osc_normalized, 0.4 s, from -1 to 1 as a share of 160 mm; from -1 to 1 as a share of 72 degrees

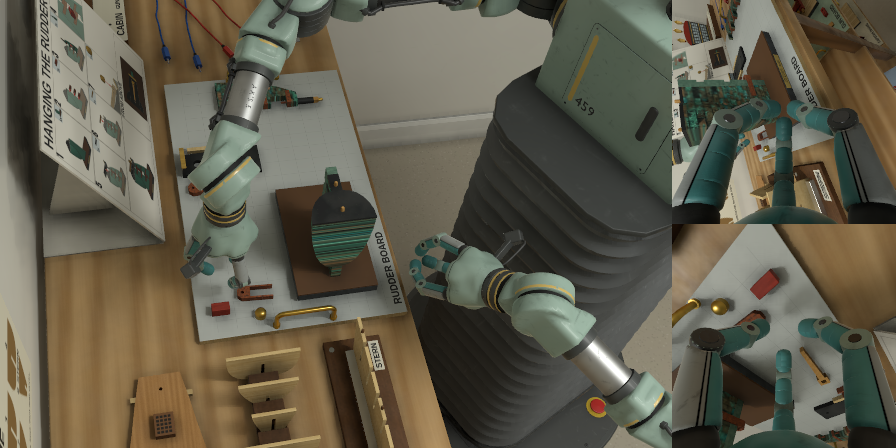R 593 -237 60, 0 0 -100, -9 -100 0, 33, tips 0 -25 146, 21 13 146, -21 12 146. L 346 -61 100, 6 -83 -55, -73 34 -60, 9, tips 0 12 146, 11 -6 147, -11 -6 147. Base. Camera 975 382 1215, -41 -42 -81, -80 60 9

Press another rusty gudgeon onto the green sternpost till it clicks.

[-0.042, 0.100, -0.048, -0.001, 0.000, -0.042, 0.53, 0.000, 0.000, 0.000, 0.000, 0.000, 0.000, 0.000, 0.000, 0.000, 0.000, 0.002, 0.000, 0.000, 0.000, 0.000, 0.87, 0.000, 0.000, 0.000, 0.000, 0.000, 0.000, 0.000, 0.000, 0.000, 0.000, 0.000, 0.000]
